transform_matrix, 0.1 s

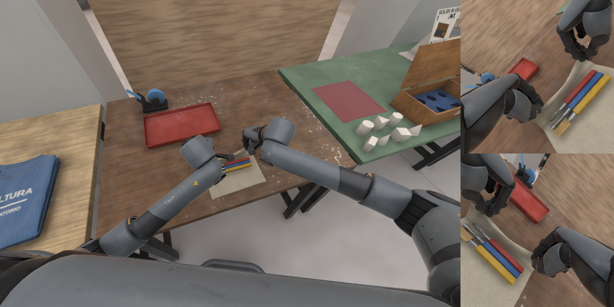R 562 -27 60, 2 1 -100, 84 55 2, 0, tips 17 45 121, 24 55 124, 6 51 122, -14 43 57. L 501 121 59, 1 0 -100, -99 -16 -1, 0, tips 17 -48 120, 24 -55 124, 6 -50 122, -14 -43 56. Base. Head 6 54. Camera 122 7 634, 58 6 -81, 10 -100 0
right matrix: -0.546 0.838 0.016 0.562 0.838 0.546 0.009 -0.027 -0.001 0.018 -1.000 0.060; gripper: 0.000; thumb: 0.017 0.045 0.121; index: 0.024 0.055 0.124; middle: 0.006 0.051 0.122; ring: -0.014 0.043 0.057
left matrix: 0.159 -0.987 0.011 0.501 -0.987 -0.159 0.001 0.121 0.001 -0.011 -1.000 0.059; gripper: 0.000; thumb: 0.017 -0.048 0.120; index: 0.024 -0.055 0.124; middle: 0.006 -0.050 0.122; ring: -0.014 -0.043 0.056
base: 0.000 0.000 0.000
head: 0.097 0.950

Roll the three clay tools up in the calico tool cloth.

right matrix: -0.546 0.838 0.016 0.561 0.838 0.546 0.009 -0.027 -0.002 0.018 -1.000 0.060; thumb: 0.018 0.051 0.119; index: 0.024 0.051 0.122; middle: 0.006 0.050 0.121; ring: -0.013 0.043 0.057
left matrix: 0.159 -0.987 0.010 0.500 -0.987 -0.159 0.001 0.121 0.001 -0.010 -1.000 0.058; thumb: 0.021 -0.066 0.111; index: 0.023 -0.042 0.119; middle: 0.006 -0.043 0.118
base: 0.000 0.000 0.001
